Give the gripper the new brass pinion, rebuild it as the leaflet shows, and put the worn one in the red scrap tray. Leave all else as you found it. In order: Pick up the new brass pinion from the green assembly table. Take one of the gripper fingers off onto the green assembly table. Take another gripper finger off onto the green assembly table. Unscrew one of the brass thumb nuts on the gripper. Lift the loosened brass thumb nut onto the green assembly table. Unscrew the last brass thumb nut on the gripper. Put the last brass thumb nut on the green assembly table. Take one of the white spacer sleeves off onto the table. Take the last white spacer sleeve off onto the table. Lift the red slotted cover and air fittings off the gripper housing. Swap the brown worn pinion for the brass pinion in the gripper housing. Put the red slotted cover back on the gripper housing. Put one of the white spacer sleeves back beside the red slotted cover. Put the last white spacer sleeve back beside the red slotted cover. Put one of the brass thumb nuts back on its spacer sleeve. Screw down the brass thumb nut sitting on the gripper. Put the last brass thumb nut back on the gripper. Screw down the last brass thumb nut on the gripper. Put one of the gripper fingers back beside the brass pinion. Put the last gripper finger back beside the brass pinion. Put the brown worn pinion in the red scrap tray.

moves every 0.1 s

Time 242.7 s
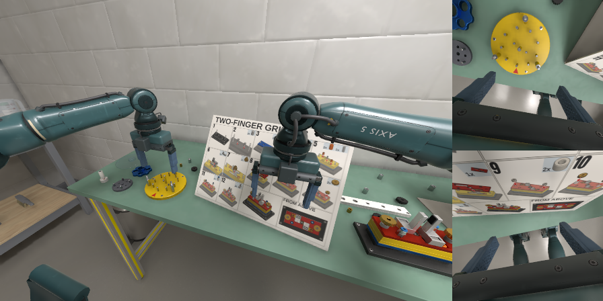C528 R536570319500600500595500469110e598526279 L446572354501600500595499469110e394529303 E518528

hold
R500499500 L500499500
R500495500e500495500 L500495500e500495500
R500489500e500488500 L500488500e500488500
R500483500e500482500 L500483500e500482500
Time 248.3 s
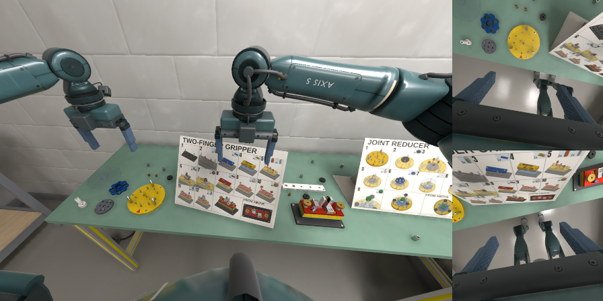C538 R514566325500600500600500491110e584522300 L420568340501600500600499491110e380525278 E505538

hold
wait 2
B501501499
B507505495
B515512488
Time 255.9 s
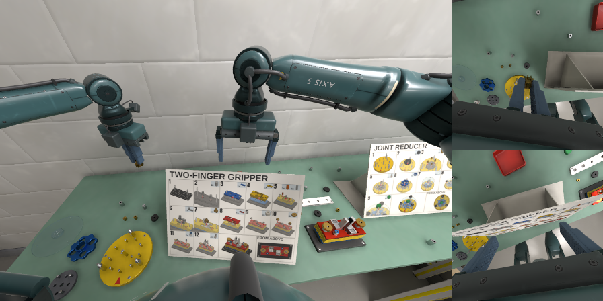C538 R515566325500600500600500491110e585522300 L431578337500600501597500477012e382527281 E505538

L478475472499488500500
L483480478499491500500
L488486484500494500500
L494493492500497500500
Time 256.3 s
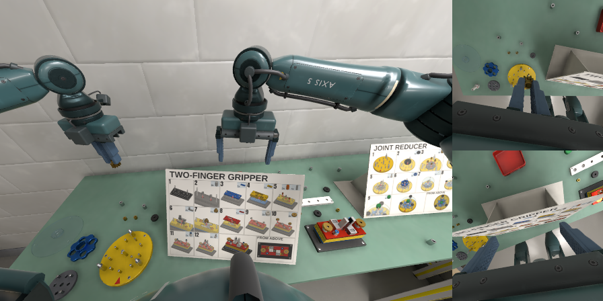C538 R515566325500600500600500491110e585522300 L424570328500600501599500490012e376528272 E505538

hold
hold
hold
hold
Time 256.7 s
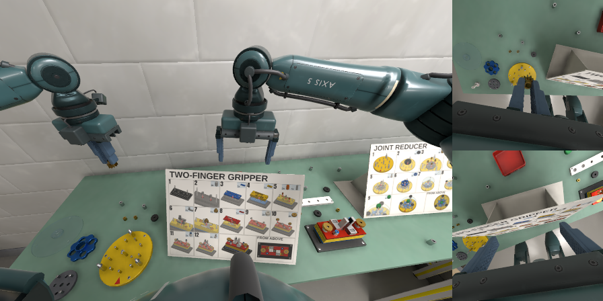C538 R515566325500600500600500491110e585522300 L423569327500600500600500491012e376528271 E505538

B499498500
B499495500
B499491500
L501499500 B499488500
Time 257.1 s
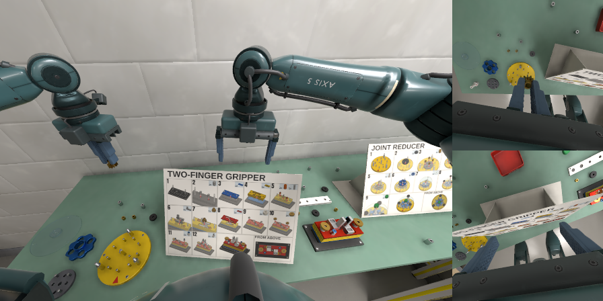C538 R515566325500600500600500491110e584522300 L423569327500600500600500490012e375528271 E505538

B499484500
B498481500
B498478500
B497475500
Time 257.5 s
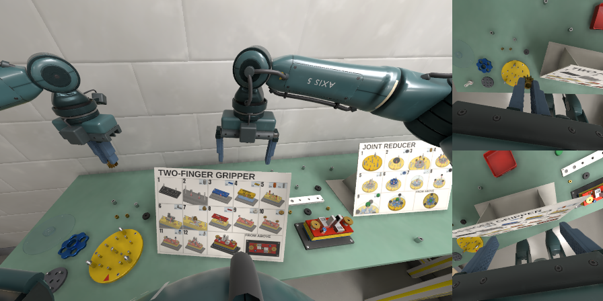C538 R515566325500600500600500491110e585522300 L423569327500600500600500490012e376528271 E505538

B497472499
B497470499
B497468500
B496466500
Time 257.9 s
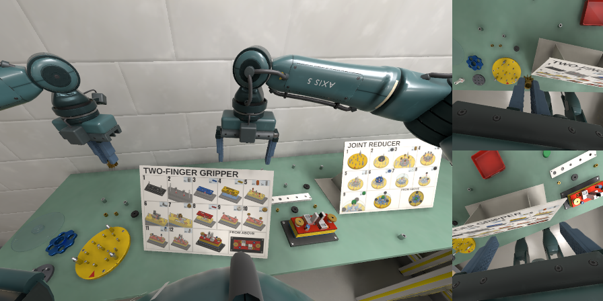C538 R515566325500600500600500491110e583522300 L423569327500600500600500490012e374528272 E505538

B496464500
B496462499
B496461500
B496461500
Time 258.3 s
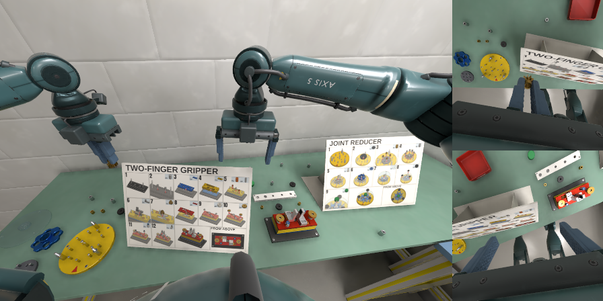C538 R515566325500600500600500491110e582522300 L423569327500600500600500490012e374528272 E505538

B496460500
B495459499
B495460499
B496460499
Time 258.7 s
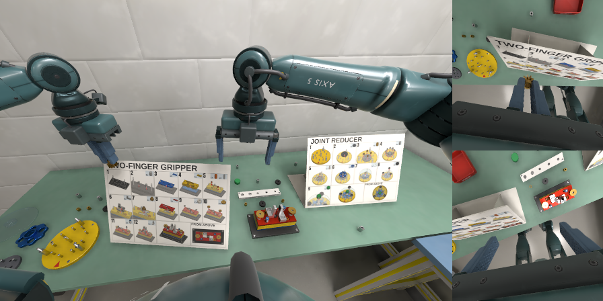C538 R515566325500600500600500491110e582522301 L423569327500600500600500490012e374528272 E505538

B496461500
B496462500
B496463500
B496465499
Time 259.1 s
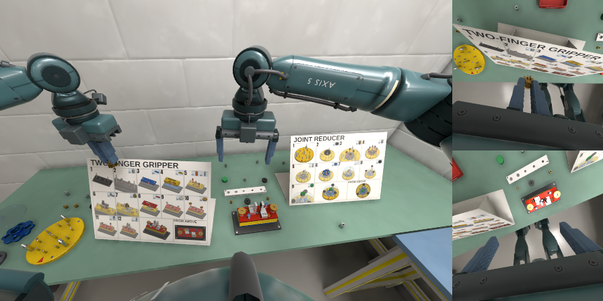C538 R515566325500600500600500491110e585522300 L423569327500600500600500490012e376528271 E505538

B497467499
B497469500
B497472500
B497475500
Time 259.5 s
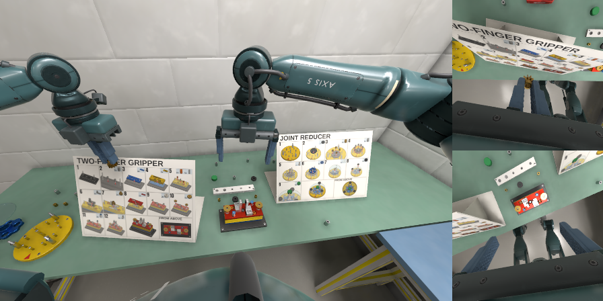C538 R515566325500600500600500491110e583522300 L423569327500600500600500490012e374528271 E505538

B498478500
B498481500
B498484500
B498487500
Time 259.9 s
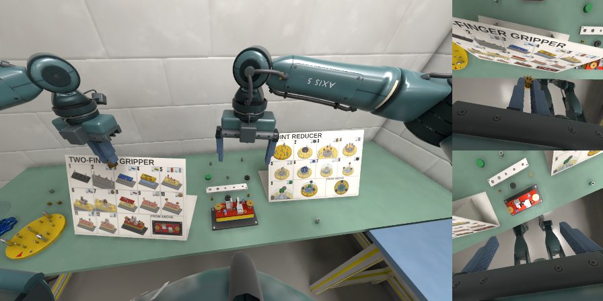C538 R515566325500600500600500491110e584522300 L423569327500600500600500490012e375528271 E505538

B499491500
B500494499
hold
hold
